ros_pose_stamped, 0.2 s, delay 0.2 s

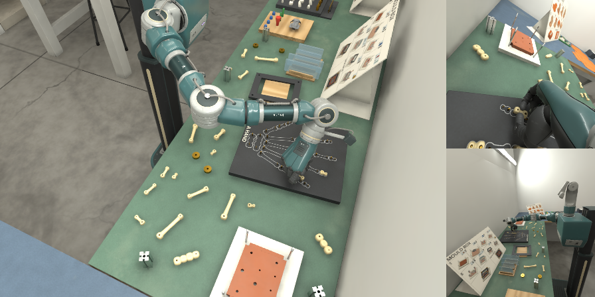R 629 -356 30, 10 -3 -99, -34 -94 -1, 0, tips 18 35 106, 19 55 108, 6 44 66, -10 42 59, -21 41 53. Base. Camera 632 -919 877, -25 54 -80, 91 40 -1
pose: {position: {x: 0.6290, y: -0.3561, z: 0.0302}, orientation: {x: 0.983, y: -0.174, z: 0.050, w: 0.005}}
gripper: {position: 0.0000}
thumb: {thumb_x: 0.0176, thumb_y: 0.0346, thumb_z: 0.1062}
index: {index_x: 0.0187, index_y: 0.0549, index_z: 0.1078}
middle: {middle_x: 0.0063, middle_y: 0.0438, middle_z: 0.0655}
ring: {ring_x: -0.0103, ring_y: 0.0422, ring_z: 0.0589}
little: {little_x: -0.0215, little_y: 0.0409, little_z: 0.0531}
base: {forward: 0.0000, left: 0.0000, turn_left: 0.000}

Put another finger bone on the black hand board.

pose: {position: {x: 0.6277, y: -0.3563, z: 0.0252}, orientation: {x: 0.984, y: -0.174, z: 0.050, w: 0.004}}
thumb: {thumb_x: 0.0179, thumb_y: 0.0365, thumb_z: 0.1051}
index: {index_x: 0.0191, index_y: 0.0521, index_z: 0.1064}
middle: {middle_x: 0.0063, middle_y: 0.0440, middle_z: 0.0654}
ring: {ring_x: -0.0104, ring_y: 0.0423, ring_z: 0.0591}
little: {little_x: -0.0210, little_y: 0.0409, little_z: 0.0530}
